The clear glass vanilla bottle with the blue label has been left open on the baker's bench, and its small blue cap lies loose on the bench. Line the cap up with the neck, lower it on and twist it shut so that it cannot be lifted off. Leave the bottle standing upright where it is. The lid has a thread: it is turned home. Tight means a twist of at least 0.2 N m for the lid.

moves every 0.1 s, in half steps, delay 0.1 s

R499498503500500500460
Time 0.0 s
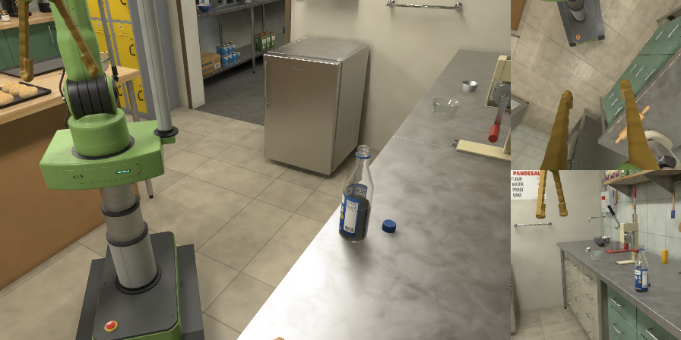C531 R412553422500600500598500521096e363478559

R508498504500496500460
R523500505500490500460
R546502506500476500500
R570506507500462500460
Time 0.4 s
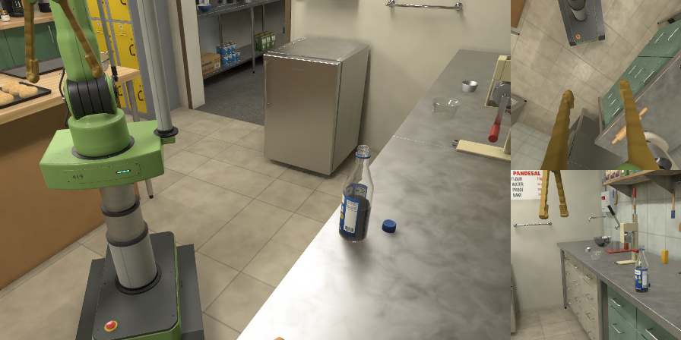C531 R418554423499600500594501533080e363478558

R591508508500454500500
R604510510499452498500
R611510510499450498500
R612510510499450498500
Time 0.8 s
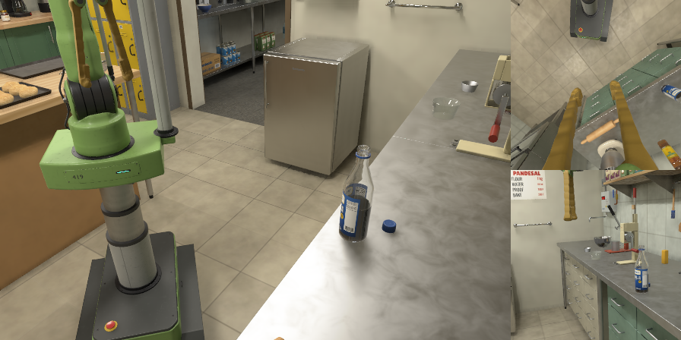C531 R437556424499600500580501560052e366478550

R612510510501452497500
R613510512501452497500
R613512512501450497500
R612512510499450498500
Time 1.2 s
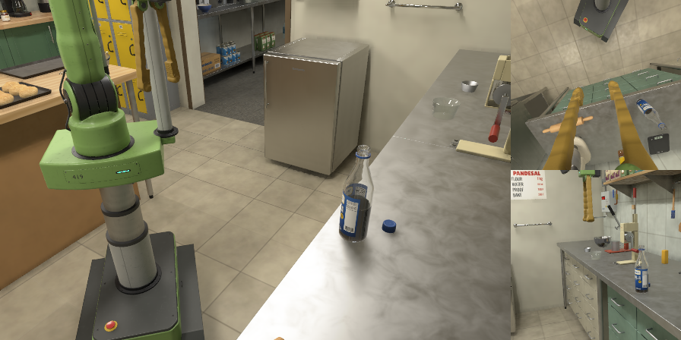C531 R461559426499600500553501584052e373478540

R611512510499452498500
R611510510501452497500
R612510510501450497500
R612510508501450497500
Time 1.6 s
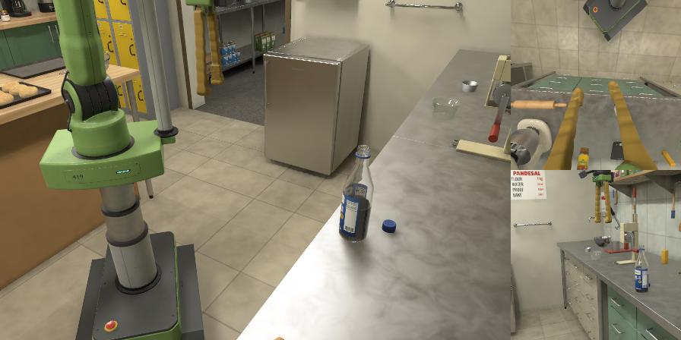C531 R484561427499600500520501598052e384480531

R612512510499452498500
R611512510499452498500
R611512510501452497500
R611510512501450497500
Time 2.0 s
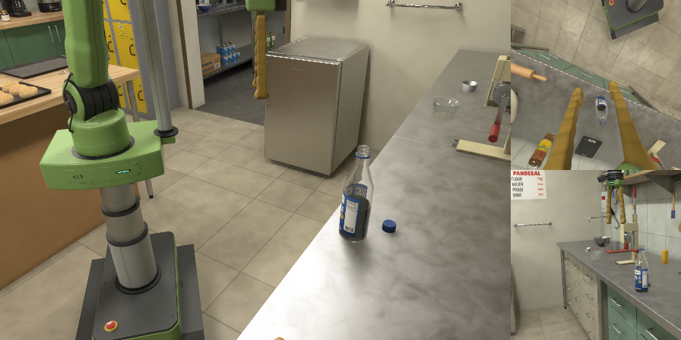C531 R507564429499600500485500599052e398484522

R612510510499450498500
R611510510499452498500
R611512510501452497500
R611512510501452497500
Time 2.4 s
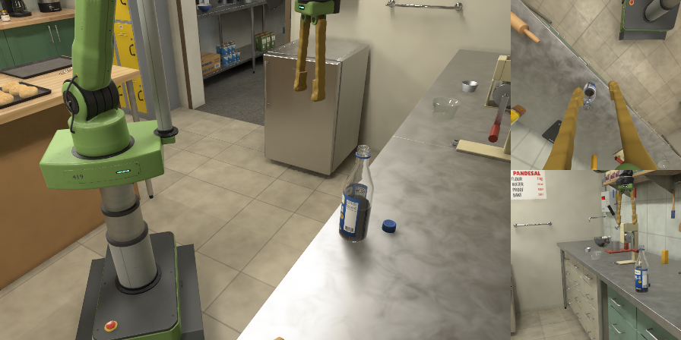C531 R534567431499600500447499585052e415492515

R611510510499452498500
R611512510499452498500
R608518509499452498500
R606526510499452498500
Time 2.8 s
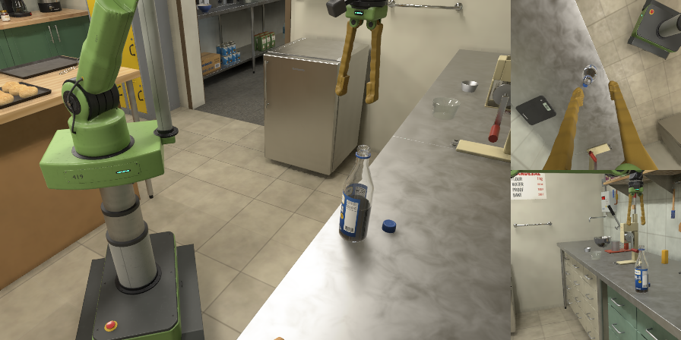C531 R557570433499600500421499561052e433504508

R600538510499452498500
R594556510501452497500
R576576507501452496500
R557590507499450496500
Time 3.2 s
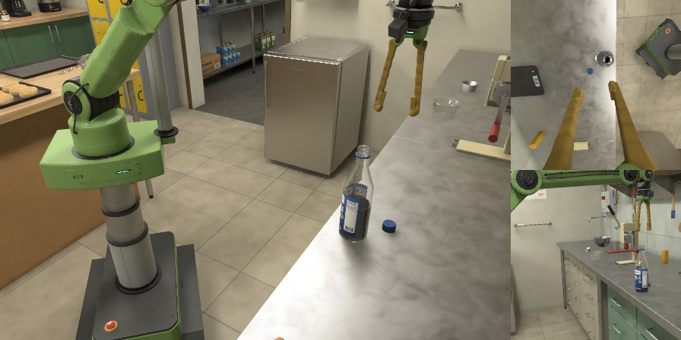C531 R574581434499600500406499534052e449519504

R535598505499450498500
R520604504500452500500
R506608500499452498500
R499610503499452498500
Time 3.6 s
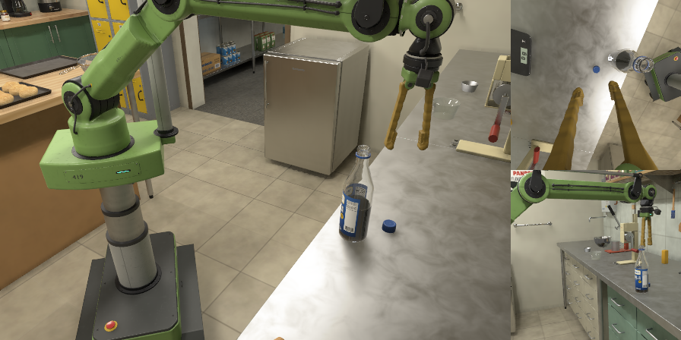C531 R579607434500600500400500494052e454525503

R494604502500460500500
R496598501500472500500
R496584501500486500500
R496568501
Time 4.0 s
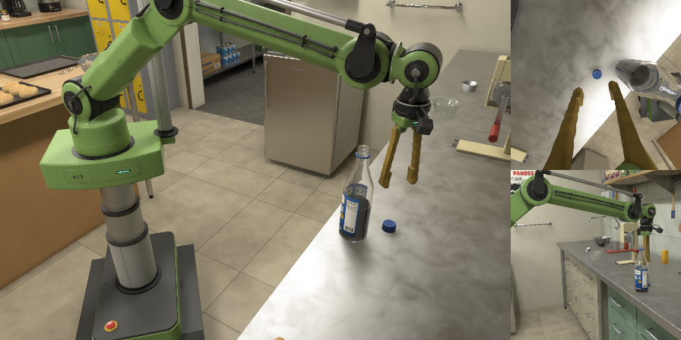C531 R579625434500600500403500476052e456528501

R498550501
R499534503
R497518503
hold
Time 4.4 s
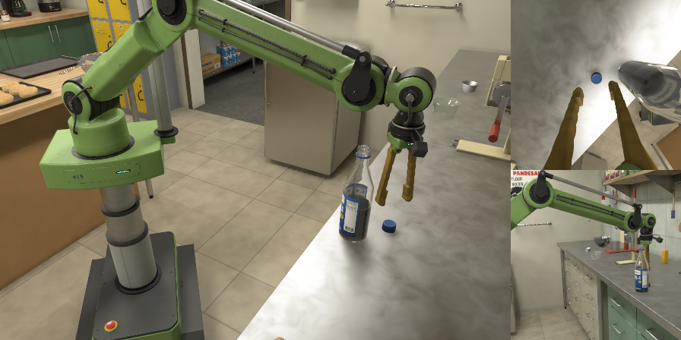C531 R578634434500600500403500477052e457530500

R501498502
hold
hold
hold
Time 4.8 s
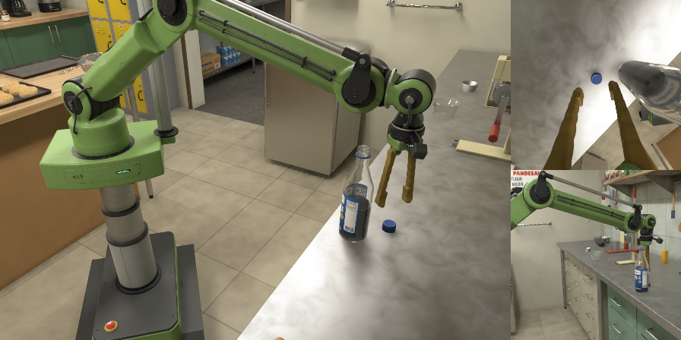C531 R578634434500600500403500477052e457530500

hold
R499496504
R499494504
hold
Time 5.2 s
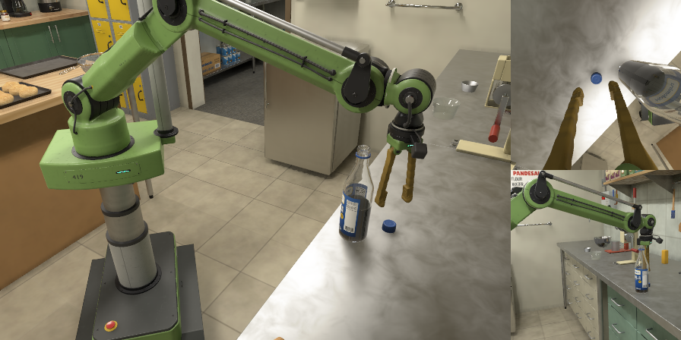C531 R578633434500600500403500477052e457530500

hold
R499500503
R499508503
R498518501498500501500
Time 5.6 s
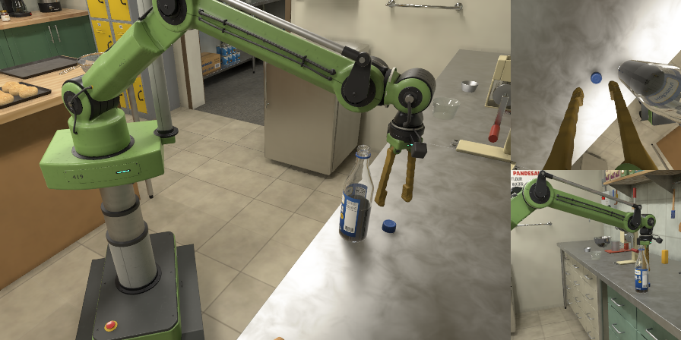C531 R578634434500600500403500477052e457530500

R500534500496500499500
R500546500
R499550498496500499500
R497546499
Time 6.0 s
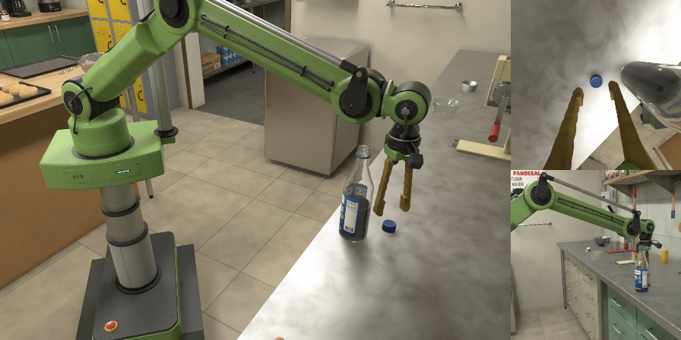C531 R578643434501600497403500477052e459532500

R498536501
R498528501
R498520501
R499512503
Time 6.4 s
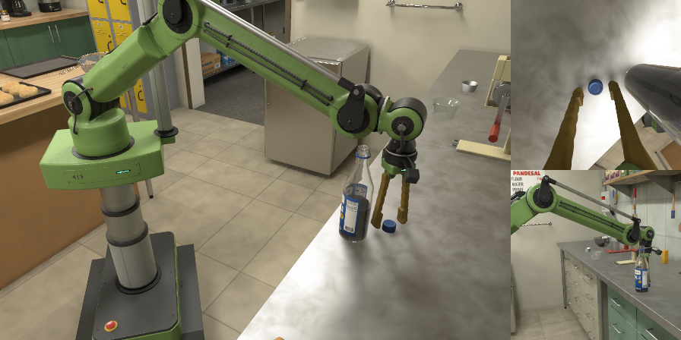C531 R578650433501600497403500477052e460535499

hold
hold
hold
R501498502500500500460
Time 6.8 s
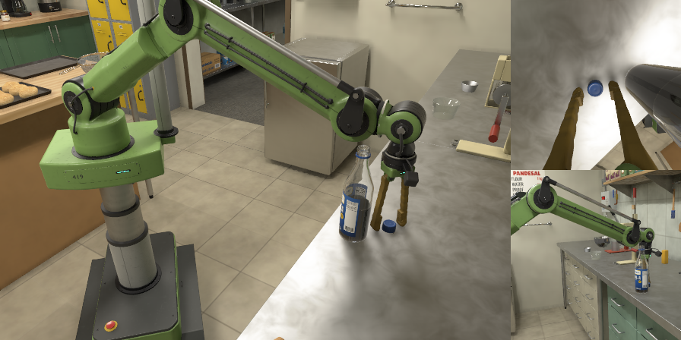C531 R578651434501600497403500477052e460535499

R501498502500500500460
R499498503500500500460
R499498503499500498460
R501498502499500498460
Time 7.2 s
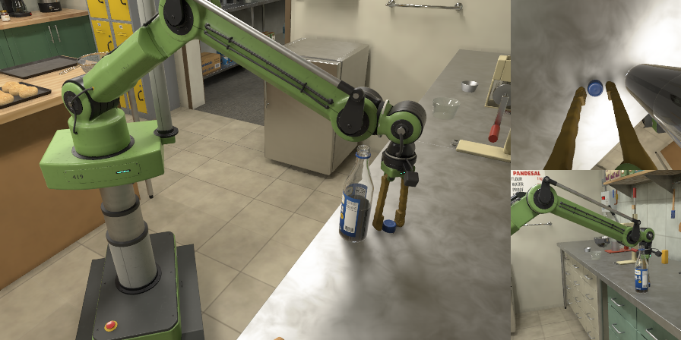C531 R578651434501600497403500477032e460535499

hold
hold
hold
R499496503
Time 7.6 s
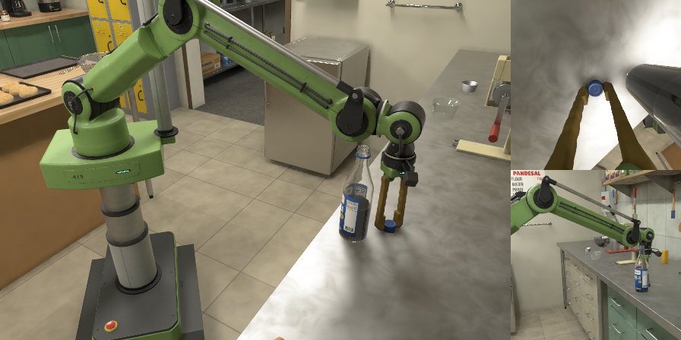C531 R578651434501600497403501477030e460535499

R499484503
R498468501
R501444502
R501424502
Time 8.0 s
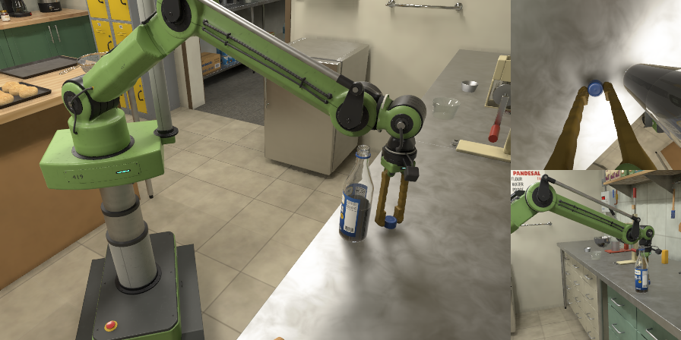C531 R578645433501600497403500477030e459532500

R499402503
R499392503
R501388502
R501388502
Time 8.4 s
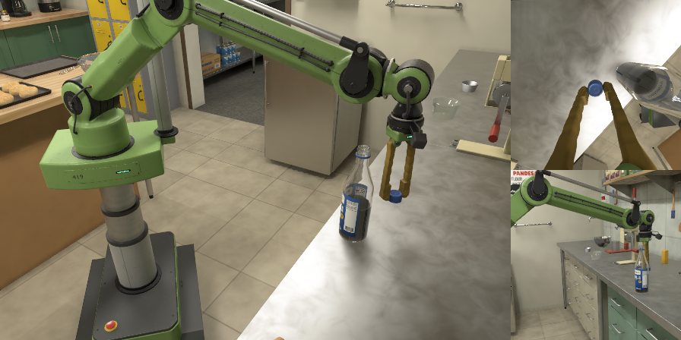C531 R578623433501600497403500477030e454526502

R499386503
R496386501
R487390500
R473396496
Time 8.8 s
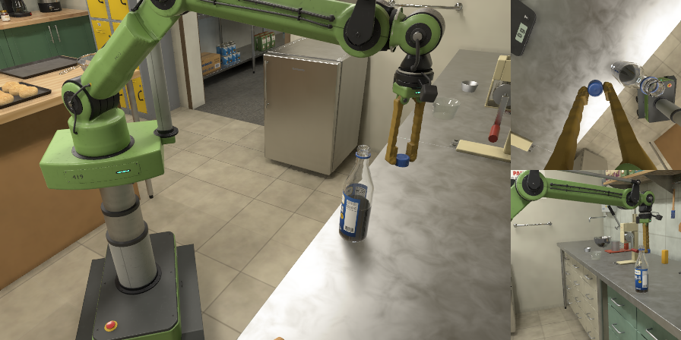C531 R577600433501600497403500477030e451520504

R448410489
R426430486
R421458484
R430480485
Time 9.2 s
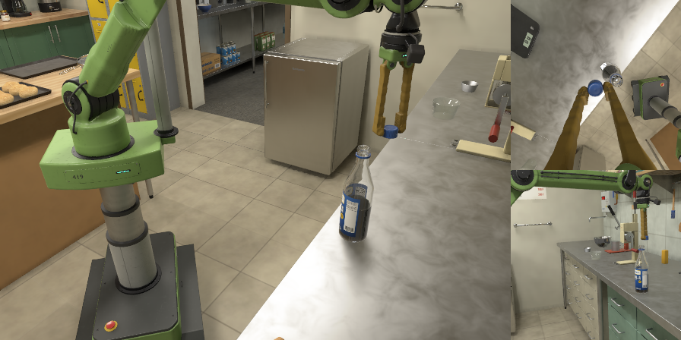C531 R563585430502600497403501477030e439509506

R450494489
R467498494499500503500
R483498499
hold
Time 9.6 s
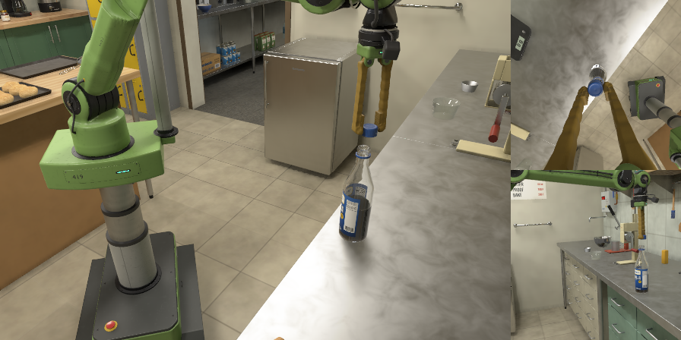C531 R555585428501600497403500476030e434505507

hold
hold
hold
R499506504
R497516505
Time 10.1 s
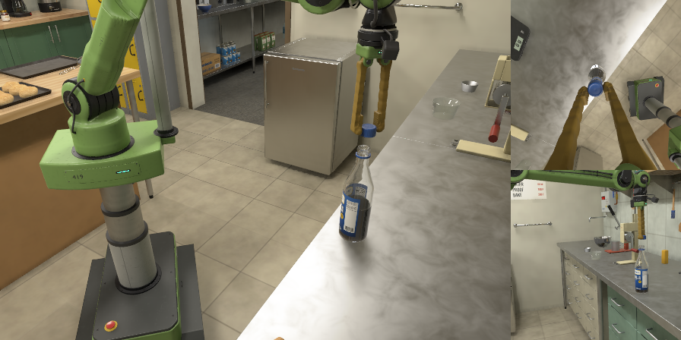C531 R555585428501600496403500476030e434505507

R498526507
R498530507
R499526504
R501518502
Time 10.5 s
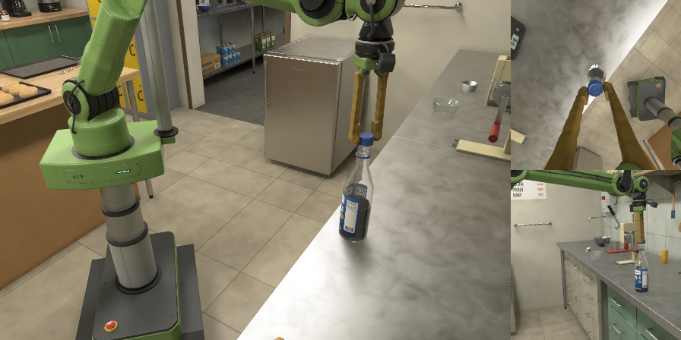C531 R555591429501600496403500476030e434505507

R501510502
R499508503
R499506503
hold
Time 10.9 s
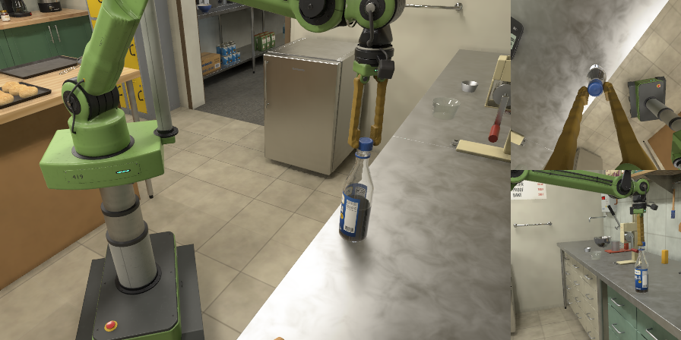C531 R555593429501600496403500476030e434505507

hold
R501498504
R499490504
R497488505
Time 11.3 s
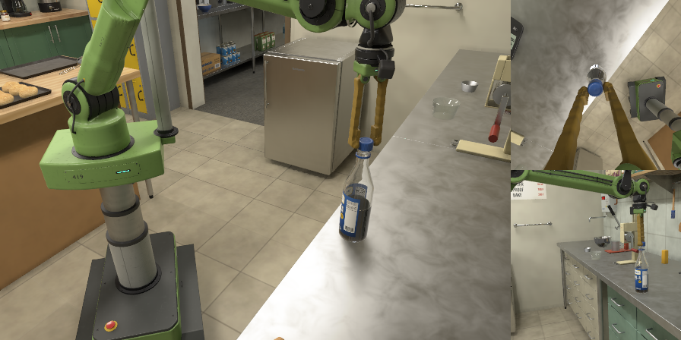C531 R555592429501600496403500476030e434505507

R496488506
R499492504
hold
hold
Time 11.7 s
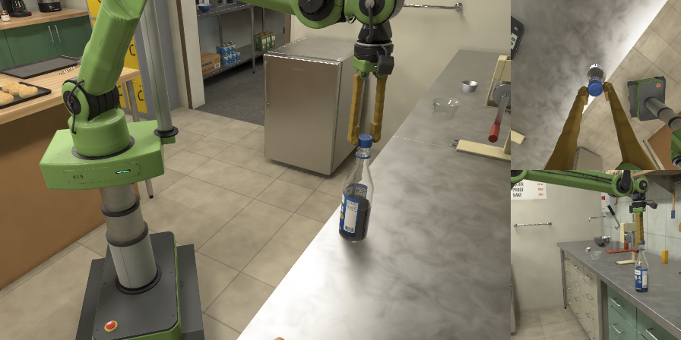C531 R555591429501600496403500476030e434505507

hold
hold
R499504504
R499510504
R499510503
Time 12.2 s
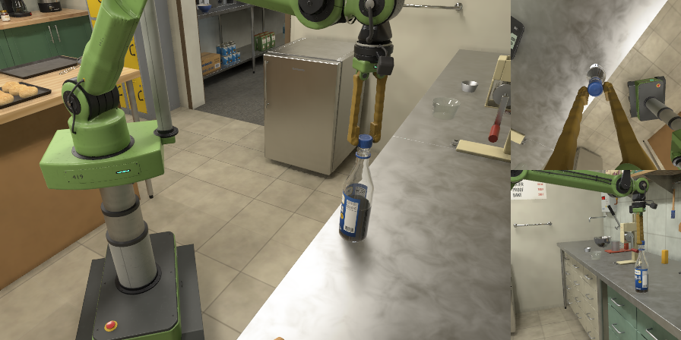C531 R555592429501600496403500476030e434505507

R499508503
R499506503
hold
hold
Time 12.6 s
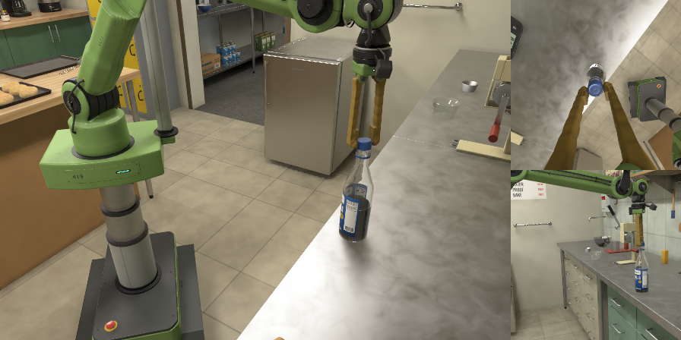C531 R555593430501600496403500476030e434505508

hold
hold
hold
hold
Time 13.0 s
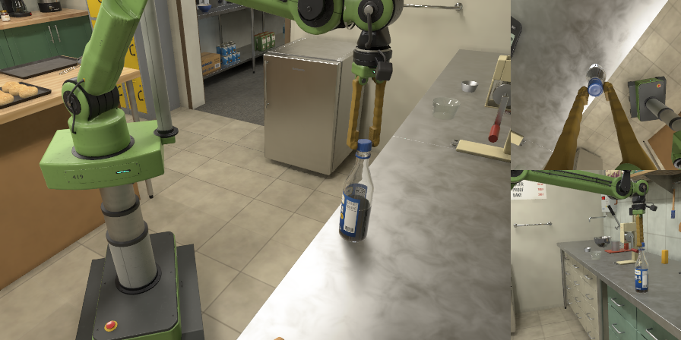C531 R555594429501600496403500476030e434505507

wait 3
R501498502
R501498502503500501500
R501498502507500502500
R501498502509500501500
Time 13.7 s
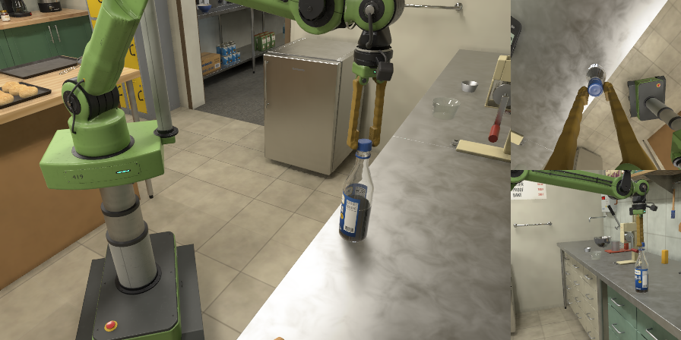C531 R555594429500600499403500476030e435506506

R500500500511500503500
R499500503513500502500
R500502500513500502500
R499504503509500501500
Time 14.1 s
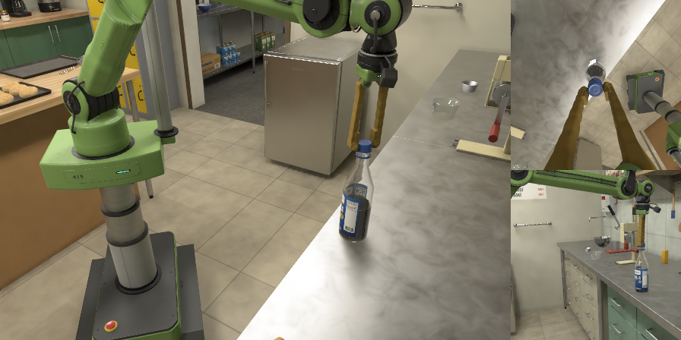C531 R555594429499600508403500476030e437509503

R501508502504500501500
R501512502
R500514500
R502520499498500501500
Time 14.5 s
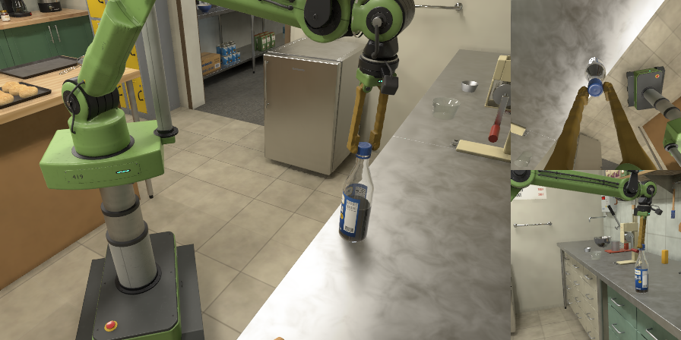C531 R555595429499600510403501476030e438510502

R504528499494500500500
R504534499489500497500
R502536499487500498500
R502532499487500498500
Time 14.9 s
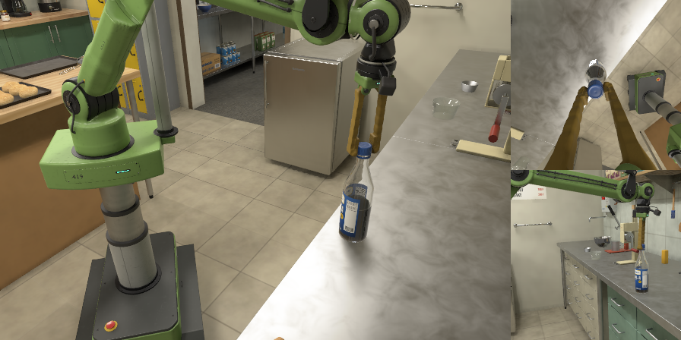C531 R555598429500600502403500476030e437508504

hold
R502524499
hold
hold
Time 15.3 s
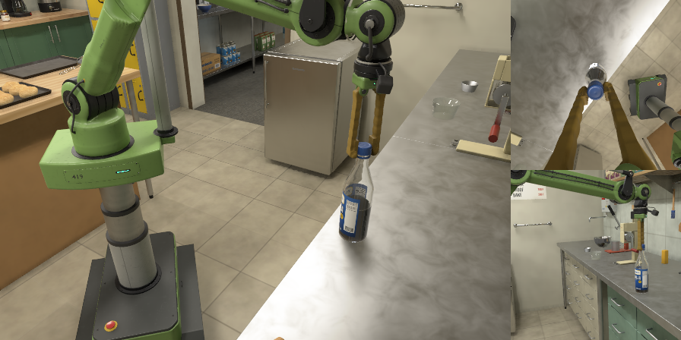C531 R555598429501600500403500476029e436507505

R502522499501506502500
R502522499501514502500
R504522501500534500500
R504522501500554500500
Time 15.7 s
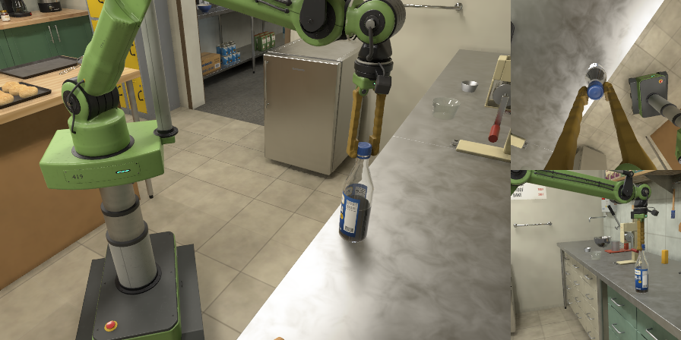C531 R555598429500600500401500488029e436507505

R504522499503576501500
R504522499503590501500
R506524498500598500500
R506524500500600500500
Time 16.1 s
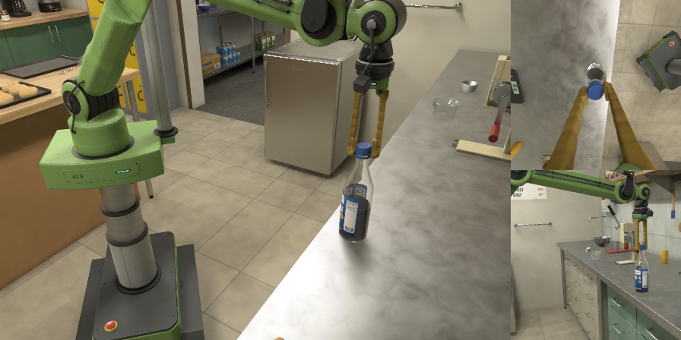C531 R555598429500600500412500547029e437508505

R504524499502600499500
R503522497502600499500
R503522497500602500500
R504524499500602500500
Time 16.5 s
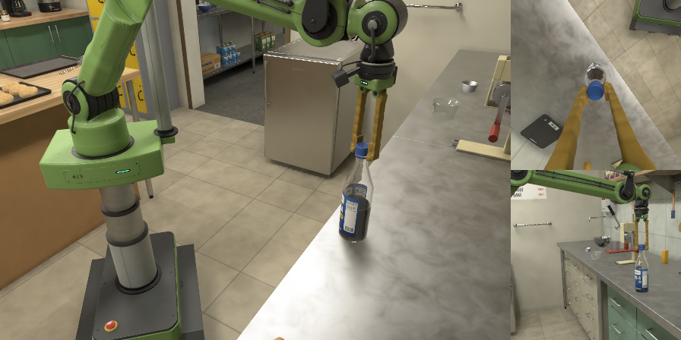C531 R556599428500600500473500596029e437508505

R501522497500600500500
R501522497502600499500
R501522497502600499500
R499522498500600500500
